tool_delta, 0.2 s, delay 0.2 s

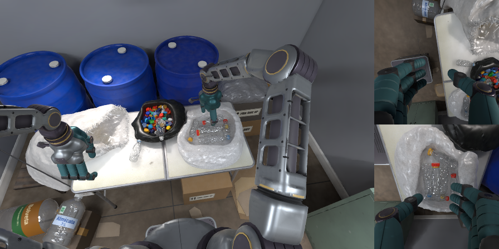R 150 969 762, 12 99 3, -15 -2 99, 84, tips 0 -58 232, 37 55 235, 0 55 235, -37 55 235. L -452 835 373, 0 100 0, 1 0 100, 68, tips 0 49 232, 37 -46 234, 0 -46 234, -37 -46 235. Camera 1222, 0 81 58, 100 0 0

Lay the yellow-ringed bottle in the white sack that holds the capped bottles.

R497501468502500500500t500500500i500500500m500500500r500500500 L501500501500500500499t500500500i500500500m500500500r500500500
